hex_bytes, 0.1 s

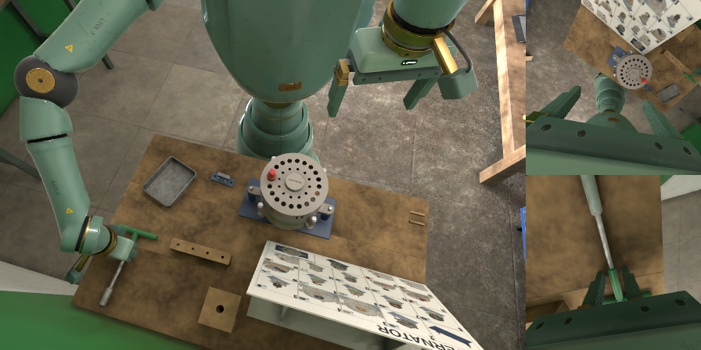R -358 799 136, 0 100 0, -96 0 28, 30. L 166 364 282, 0 100 0, -99 0 -12, 110. Base. Camera 1574, 0 91 41, 100 0 0

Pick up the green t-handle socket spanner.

7FC802809800800800FFF800800800800800800000800800800
